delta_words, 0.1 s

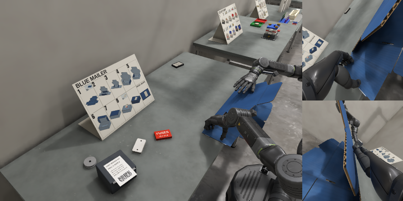R 555 711 1012, -29 91 -31, -61 -42 -67, 29, tips 56 104 74, 27 144 97, 4 153 102, -18 145 97, -40 123 85. L 331 753 745, -1 100 0, 38 1 -92, 64, tips 16 -7 124, 21 -85 125, 4 -88 125, -12 -88 122, -27 -88 110. Base. Camera 1550, 0 60 80, 100 -1 0

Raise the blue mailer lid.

R right 13 down 20 near 11 tipaway 0 open 1t502499500i500500500m500500500r500500500 L right 2 down 12 near 2 tipnear 1 tipright 1 open 4t501500500i500499500m499491501r500501500l500498500 B500500500
